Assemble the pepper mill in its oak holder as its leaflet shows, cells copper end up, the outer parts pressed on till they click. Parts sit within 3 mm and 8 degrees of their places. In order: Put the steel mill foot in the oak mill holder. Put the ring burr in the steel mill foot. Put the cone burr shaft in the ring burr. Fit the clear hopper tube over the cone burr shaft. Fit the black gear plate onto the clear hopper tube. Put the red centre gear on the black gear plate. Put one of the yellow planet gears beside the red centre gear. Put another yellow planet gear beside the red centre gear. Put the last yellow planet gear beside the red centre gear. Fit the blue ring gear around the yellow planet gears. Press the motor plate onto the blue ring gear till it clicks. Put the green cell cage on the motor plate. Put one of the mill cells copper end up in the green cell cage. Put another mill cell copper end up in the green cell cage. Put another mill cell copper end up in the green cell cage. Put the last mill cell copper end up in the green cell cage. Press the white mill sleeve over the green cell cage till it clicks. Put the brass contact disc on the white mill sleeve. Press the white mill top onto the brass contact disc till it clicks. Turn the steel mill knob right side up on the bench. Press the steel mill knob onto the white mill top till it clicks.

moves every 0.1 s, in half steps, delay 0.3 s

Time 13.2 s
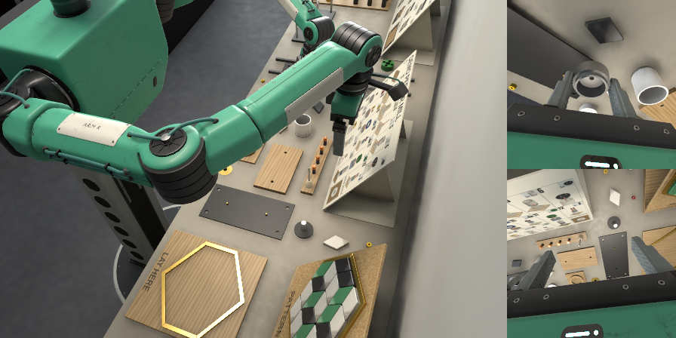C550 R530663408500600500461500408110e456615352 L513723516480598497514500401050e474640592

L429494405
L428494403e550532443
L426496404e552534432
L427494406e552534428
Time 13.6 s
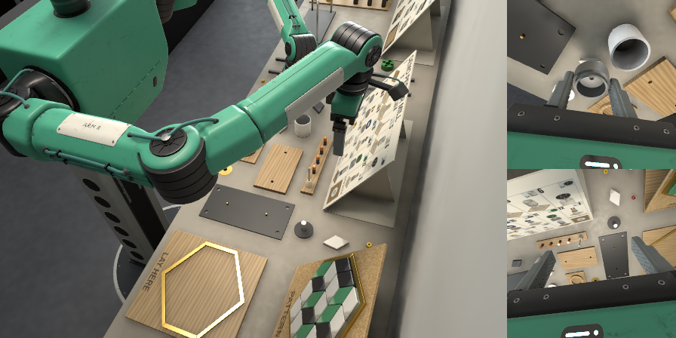C550 R530663408500600500461500408110e456615352 L499723496480598497514500401050e481645585

L427492406
L427492406500502500500
L427496406
L428496403
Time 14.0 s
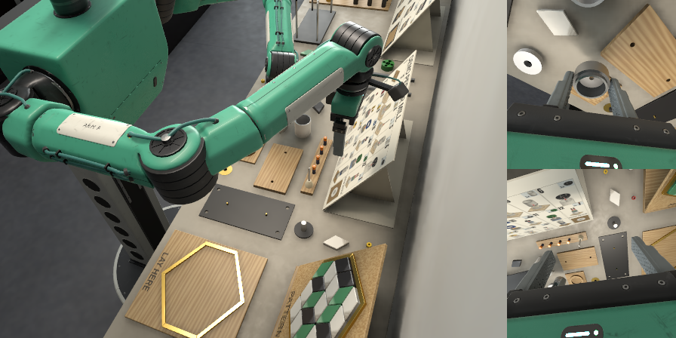C550 R530663408500600500461500408110e456615352 L484722477480598497514500401050e491652572

L428496403498500501500
L426496404e529538380
L425496406
L427496406
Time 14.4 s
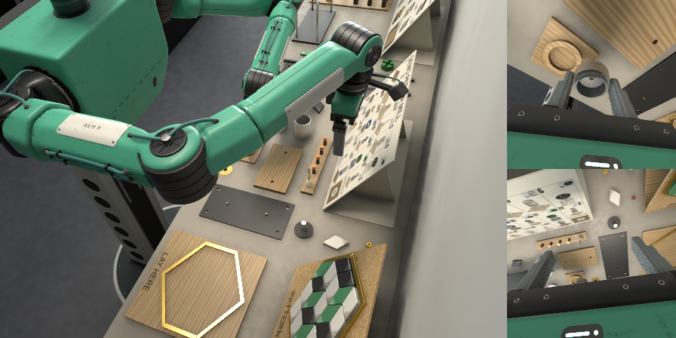C550 R530663408500600500461500408110e456615352 L470721457480598498513500401050e500662552

L432500410
L446512428
L460522447
L479516473
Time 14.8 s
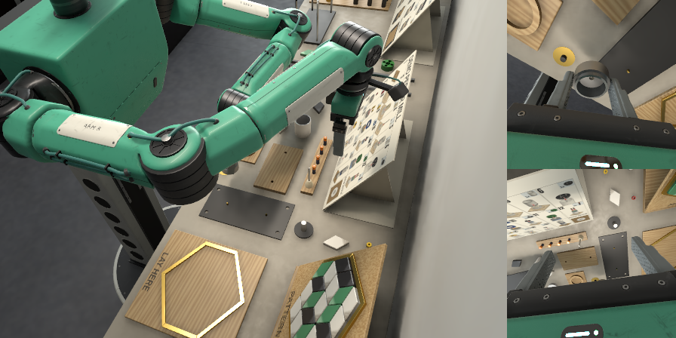C550 R530663408500600500461500408110e456615352 L455721438479598497513500401050e505670526

L492506491
hold
hold
hold
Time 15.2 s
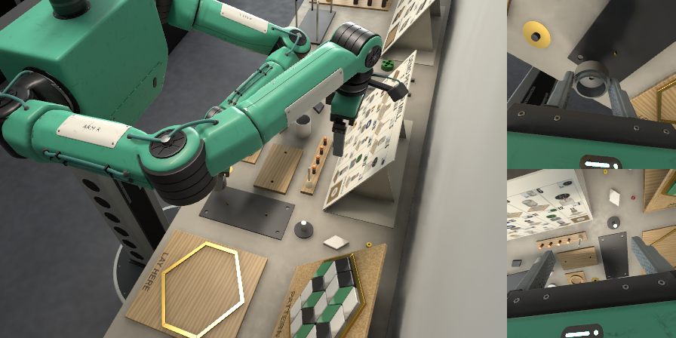C550 R530663407500600500461500408110e456615352 L448725428479598497513500401050e503676511

hold
L498498501
L499500503
hold
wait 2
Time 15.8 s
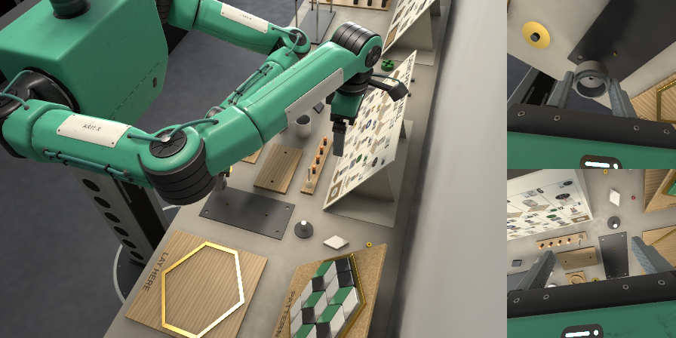C550 R530663407500600500461500408110e456615352 L448725428479598497513500401050e503676511

B500504500
B500514501
B500529502
B499543504
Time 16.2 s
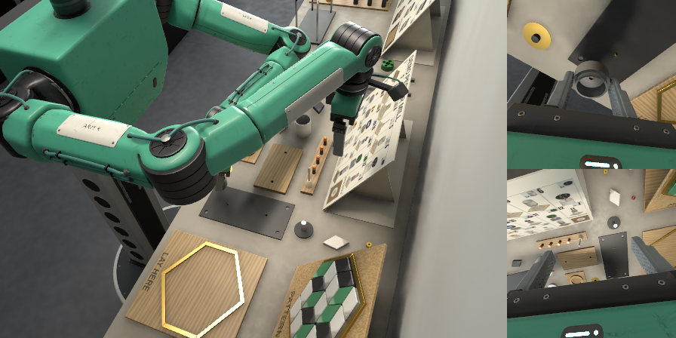C550 R530663407500600500461500408110e456615352 L448725429479598497513500401050e503676512

B499554505
B499560505
B500561505
B499557505
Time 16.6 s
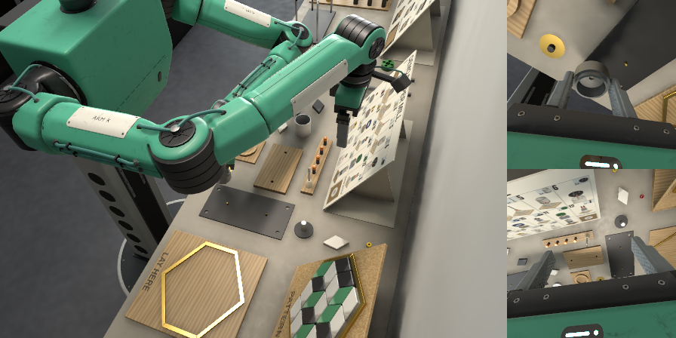C550 R534663417500600501462501408110e460615363 L452725438479598498514500401050e507676523

B499548504
B499536503
B500522502
L496498493
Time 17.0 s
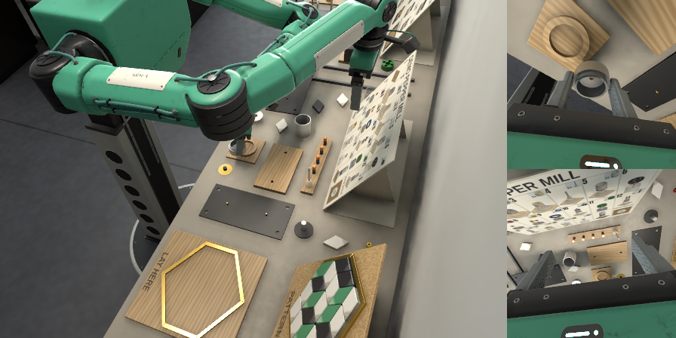C550 R545663444500600500463500407110e471615386 L462725463479598496515500401050e515676547

hold
hold
hold
hold
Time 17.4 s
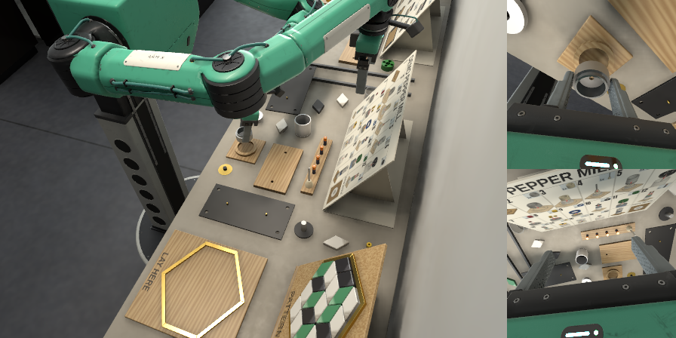C550 R548663455500600500464499407110e475615396 L466725474479598496516499401050e518676557

hold
hold
hold
hold
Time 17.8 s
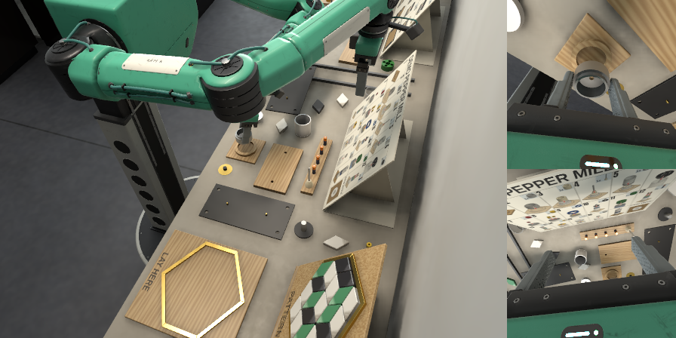C550 R548663454500600500464500407110e475615397 L466725473479598497516500401050e518676557

hold
L500520500
L501540502
L501542502
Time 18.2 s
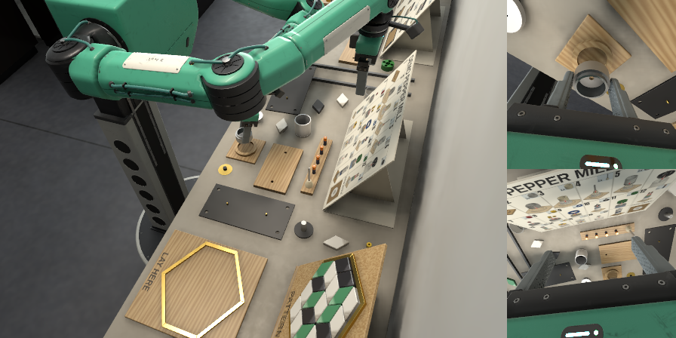C550 R548663454500600500464500407110e475615397 L466725473479598497516500401050e518676557

L503530501
L500518500
hold
hold
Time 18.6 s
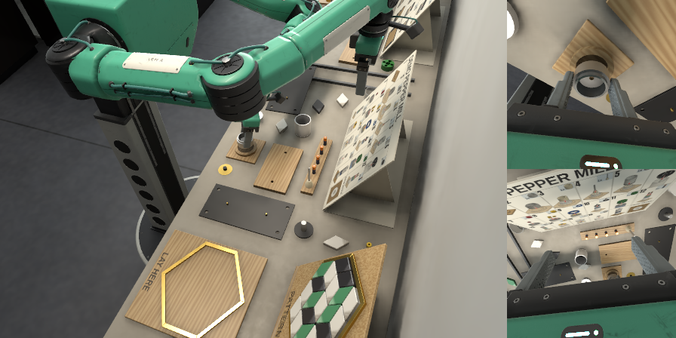C550 R548663454500600500464500407110e475615397 L466731473479598497516500401050e517679559

hold
L496498500
L491500501
L491506501
L494508499
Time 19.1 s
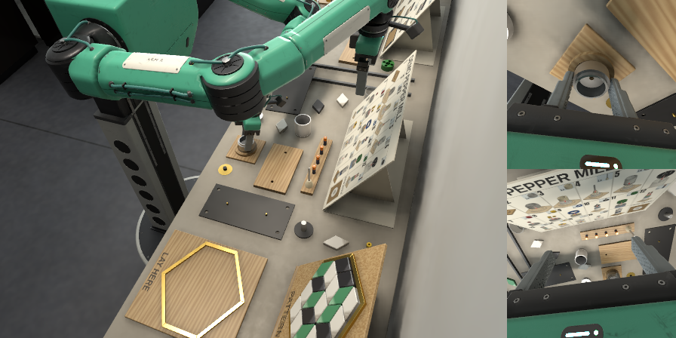C550 R548663454500600500464500407110e475615397 L467734473479598497516500401050e516680559

hold
L497500499
hold
hold
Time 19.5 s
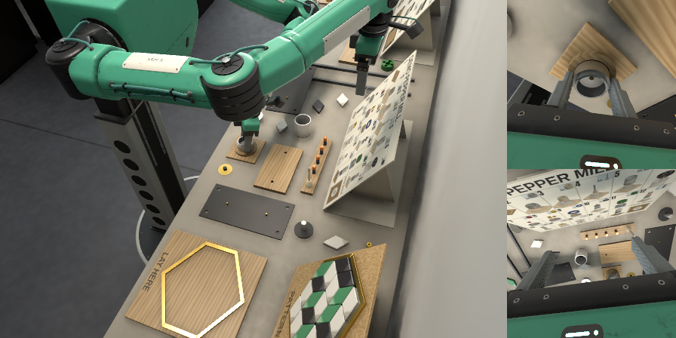C550 R548663454500600500464500407110e475615397 L466735473479598497516500401050e515681559

L498502501
L500504500
hold
hold
hold
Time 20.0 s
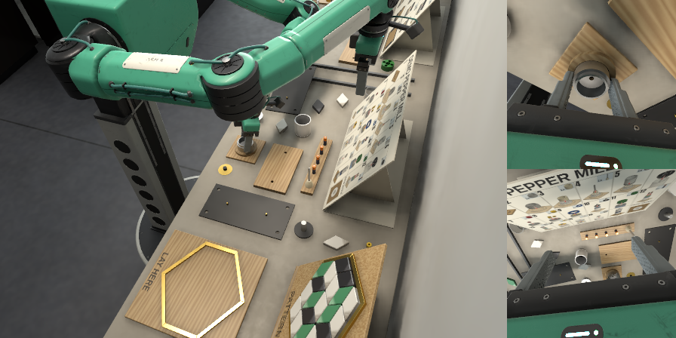C550 R548663454500600500464500407110e475615397 L466735473479598496516500401050e515681559

L496494500503500486500
L496488500504500476500
L497490499503500479500
hold
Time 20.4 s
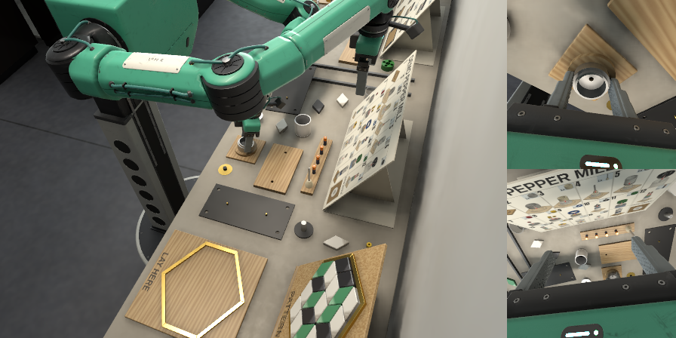C550 R548663454500600500464500407110e475615397 L466735473480598497516500401050e515681559

hold
hold
hold
L498500501
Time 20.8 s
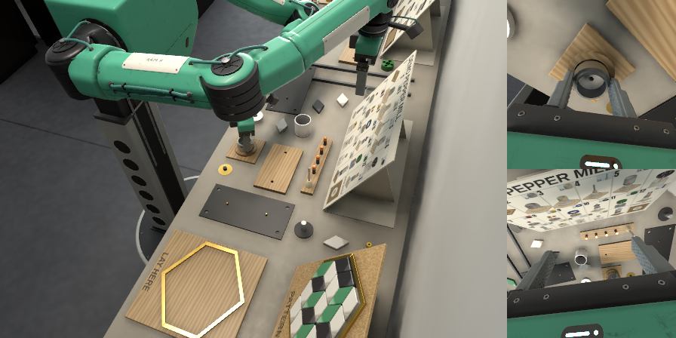C550 R548663454500600500464500407110e475615397 L466734473491600498516500401050e516680554

L498504501
L498504501
hold
hold
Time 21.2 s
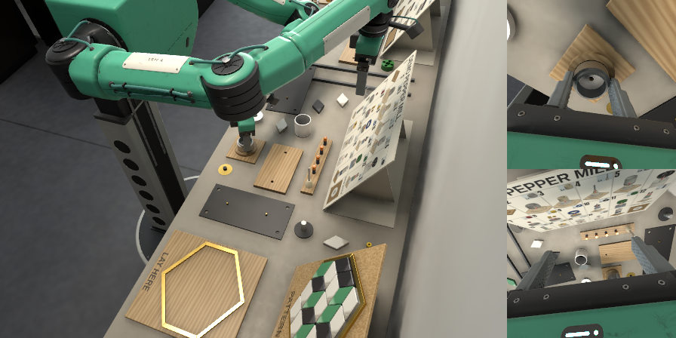C550 R548663454500600500464500407110e475615397 L466734473491600498516500401050e516680554

L498502501
L497504499
hold
L497504499
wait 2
L496498500
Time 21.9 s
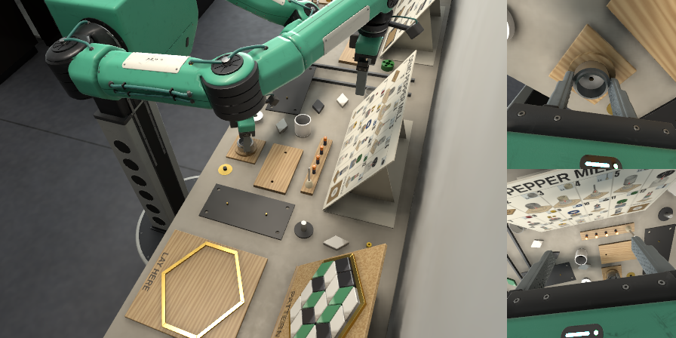C550 R548663454500600500464500407110e475615397 L466735473491600499516500401050e516680554

L496494500
hold
hold
L498496501
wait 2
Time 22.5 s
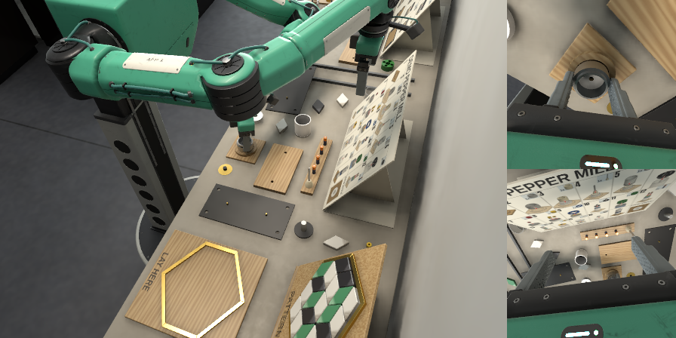C550 R548663454500600500464500407110e475616397 L466734473491600498516500401050e516680554

hold
L499504498
L500508500
L500506500
hold
